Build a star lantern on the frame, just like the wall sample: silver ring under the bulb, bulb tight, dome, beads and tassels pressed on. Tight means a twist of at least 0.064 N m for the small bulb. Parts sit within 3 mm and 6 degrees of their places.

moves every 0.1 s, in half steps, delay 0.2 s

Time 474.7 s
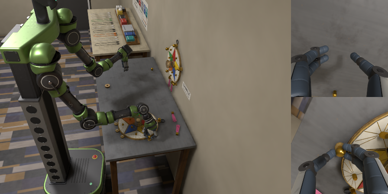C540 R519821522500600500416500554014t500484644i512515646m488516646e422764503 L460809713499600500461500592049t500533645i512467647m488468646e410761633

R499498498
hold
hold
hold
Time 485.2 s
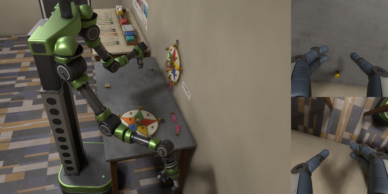C540 R549804428500600499443500582046t500468646i512531646m488531647e465753486 L501809731499600500467500594049t500533645i512467647m488468646e449761655

B533524491
B523517493
B512509496
hold
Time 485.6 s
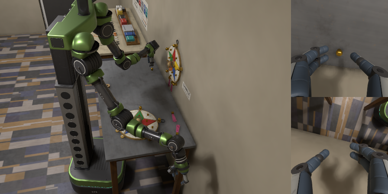C540 R561804435500600499445501584046t500468646i512531646m488531647e477753495 L522809740499600500470500595049t500533645i512467647m488468646e465761664

hold
hold
hold
hold
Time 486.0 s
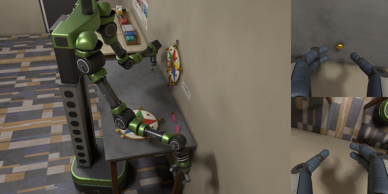C540 R561804434500600500446500584046t500468646i512531646m488531647e478753495 L524808739500600500470500595049t500533645i512467647m488468646e466761665

hold
hold
hold
hold
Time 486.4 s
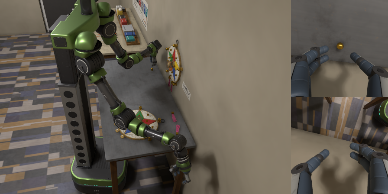C540 R562804435500600500446500584046t500468646i512531646m488531647e478753495 L525809740499600500470500595049t500533645i512467647m488468646e467761665

hold
hold
hold
Lt500499500i500501500m500501500
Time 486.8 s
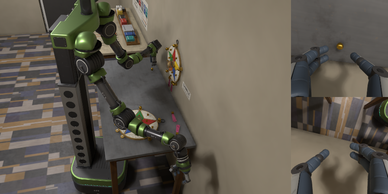C540 R561804435500600500446500584046t500468646i512531646m488531647e478753495 L524809740499600500470500595049t500533645i512467647m488468646e467761665

L498504501t500496499i500504499m500503499
L498508501t500499500i500501500m500501500
L498512501
L499512503
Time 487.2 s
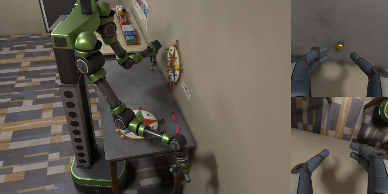C540 R561804435500600500446500584046t500468646i512531646m488531647e478753495 L525809740499600500470500595046t500532645i512469646m488469646e467761665

L499512503499500498500
L501512502t500499500i500501500m500501500
L500512500t500497500i500503500m500502500
L500512500t500499500i500501500m500501500
